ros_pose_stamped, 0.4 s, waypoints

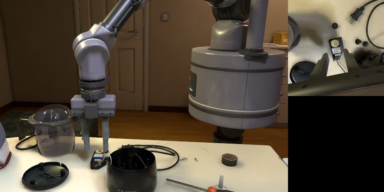R 455 401 796, -1 -1 -100, -100 -9 1, 40. Camera 268 1045 1127, 8 -96 -27, -100 -9 1
pose: {position: {x: 0.4547, y: 0.4010, z: 0.7955}, orientation: {x: 0.738, y: -0.675, z: 0.000, w: 0.004}}
gripper: {position: 0.0399}

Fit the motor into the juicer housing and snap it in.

pose: {position: {x: 0.4542, y: 0.4017, z: 0.7579}, orientation: {x: 0.738, y: -0.675, z: -0.001, w: 0.000}}
